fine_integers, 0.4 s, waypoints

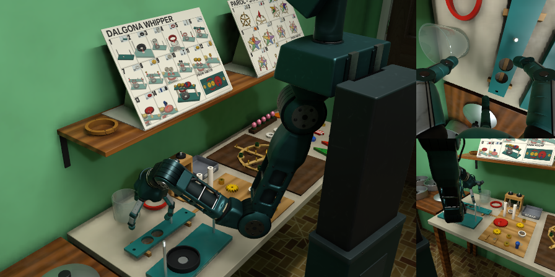R 430 243 892, 30 5 -95, -94 16 -28, 114, tips 0 -65 152, 56 33 153, -57 33 153. Base. Camera -525 797 1698, 68 -57 -45, -64 -77 0
42958,24322,89171,-18670,21803,-2254,11398,0,-6531,15249,5633,3252,15280,-5674,3276,15271,0,0,0

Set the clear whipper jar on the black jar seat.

55739,24032,87367,-15728,23806,-1843,11436,0,-6547,15247,5603,3244,15274,-5618,3261,15264,0,0,1
